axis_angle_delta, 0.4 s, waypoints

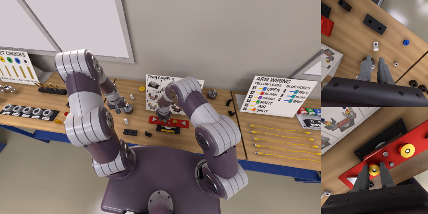R 393 46 90, 0 0 -100, -38 -92 0, 29. L 371 330 182, 0 0 -100, -36 93 0, 19. Base. Head 8 57. Camera 11 12 859, 54 8 -84, 14 -99 0

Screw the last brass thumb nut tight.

right position: 0.0 0.0 -0.1; rotation: 0.00 0.00 -1.00 50.9; gripper: 0.0
left position: 0.0 0.0 0.0; rotation: 0.97 0.26 0.02 0.1
base: 0.0 0.0 0.0
